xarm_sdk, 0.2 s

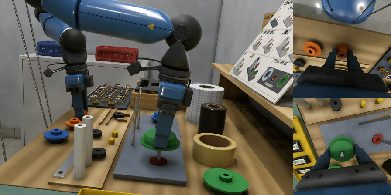R 537 -282 79, -11 0 -99, 0 100 0, 74. L 278 -13 29, 14 0 -99, 0 100 0, 35. Base. Camera 525 -860 303, -5 97 -24, 99 7 8
right.set_servo_cartesian([536.5, -282.0, 79.0, -179.7, -6.1, 179.9])
right.set_gripper_position(672)
left.set_servo_cartesian([278.0, -12.7, 29.4, 179.8, 8.1, 179.7])
left.set_gripper_position(321)
base.move(0.0, 0.0, 0.0)

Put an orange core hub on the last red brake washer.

right.set_servo_cartesian([535.8, -282.5, 64.3, -179.7, -6.0, 179.9])
right.set_gripper_position(584)
left.set_servo_cartesian([277.9, -12.7, 29.1, 179.8, 8.1, 179.7])
left.set_gripper_position(235)
base.move(-0.1, -0.1, 0.0)
